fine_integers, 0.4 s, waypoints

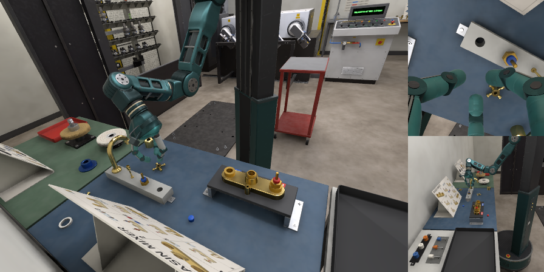R 426 267 172, 0 0 -100, 60 -80 -1, 28, tips 0 -23 153, 19 11 152, -19 11 153. Base. Camera 408 827 568, -23 -81 -54, -94 34 -10
42588,26686,17240,-29776,-9877,59,2790,0,-2254,15274,1888,1090,15203,-1940,1120,15267,0,0,0

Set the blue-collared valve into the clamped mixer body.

48526,22587,13000,-29962,-9421,-25,2774,0,-2252,15278,1923,1095,15214,-1956,1071,15271,-16,0,-3
